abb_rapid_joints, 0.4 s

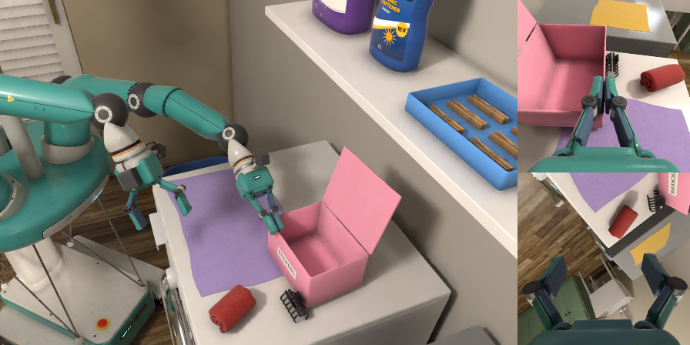R joints -19 34 74 -46 56 -71, 654 -153 1032, 51 -18 -84, 84 31 45, 96. L joints -10 73 28 34 30 119, 835 -20 966, 71 -58 -40, -63 -78 1, 2. Torso joints 468. Camera 1069 -619 1665, -31 69 -65, 91 41 0
T_ROB_R: MoveAbsJ [-19.0,34.5,74.5,-46.0,56.2,-70.7], vmax, fine, tool0;
T_ROB_R: g_MoveTo 96.0;
T_ROB_L: MoveAbsJ [-9.6,73.2,28.3,34.4,29.8,119.0], vmax, fine, tool0;
T_ROB_L: g_MoveTo 2.4;
Set_torso [468.4];

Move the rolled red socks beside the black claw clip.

T_ROB_R: MoveAbsJ [-16.9,38.7,74.2,-54.0,49.1,-81.7], vmax, fine, tool0;
T_ROB_L: MoveAbsJ [-9.7,73.1,28.5,34.8,29.5,118.4], vmax, fine, tool0;
T_ROB_L: g_MoveTo 0.1;
